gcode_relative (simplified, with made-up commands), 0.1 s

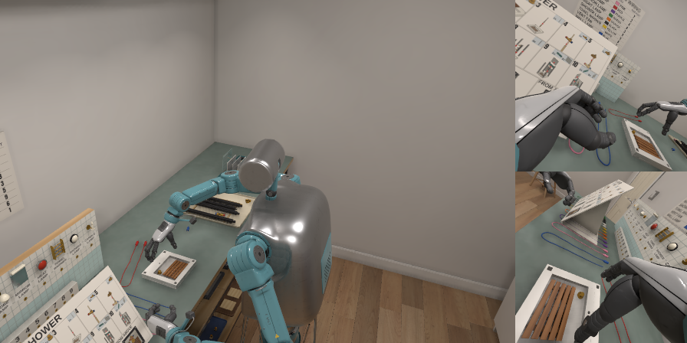R 518 45 100, 0 0 -100, 39 92 0, 96, tips 15 -13 123, 21 104 125, 4 106 125. L 348 303 111, 36 -89 -26, -93 -38 0, 31, tips 15 -23 125, 21 -70 125, 4 -70 125. Base. Camera -212 1084 1125, 28 -84 -46, -94 -34 6

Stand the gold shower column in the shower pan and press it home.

T1 G91 G1 X-0.8 Y-9.9 Z1.3 A0.0 B0.0 C-2.6 S96.0
T1 M100 (thumb) 0.0 3.1 1.0
T1 M100 (index) 0.0 -1.9 1.0
T1 M100 (middle) 0.2 1.0 1.0
T2 G91 G1 X0.0 Y0.0 Z0.0 A0.0 B0.0 C0.0 S31.1
